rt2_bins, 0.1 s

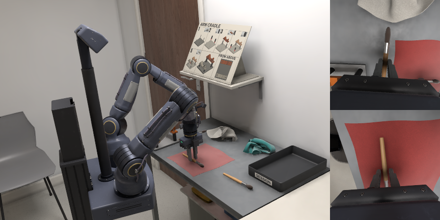R 408 12 23, 0 0 -100, 97 26 0, 22. L 480 189 64, 0 0 -100, 20 -98 0, 13. Base. Camera -104 -1548 913, 23 91 -35, 95 -28 -11

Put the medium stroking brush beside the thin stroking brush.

0 128 127 135 128 128 128 203 128 128 128 128 128 128 234 128 128 128
